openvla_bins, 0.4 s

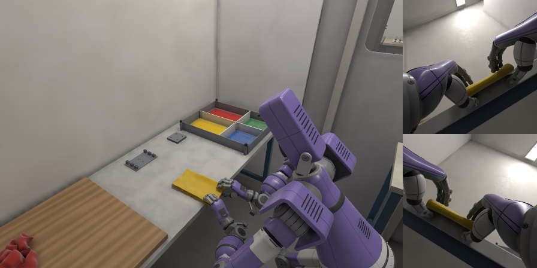R 103 299 1324, -87 16 48, -37 -85 -38, 37, tips 15 19 124, 21 71 125, 4 72 125, -13 73 122. L 45 341 1258, -54 -8 84, 23 94 23, 36, tips 15 -20 125, 21 -71 126, 4 -71 125, -12 -72 122. Base. Camera 1760, -2 -85 -52

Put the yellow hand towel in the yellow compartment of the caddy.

129 129 129 128 128 128 70 128 134 128 128 121 128 128 122 128 128 121 128 129 130 128 128 128 128 65 128 121 128 128 135 128 128 135 128 128 136 128 128 128 128
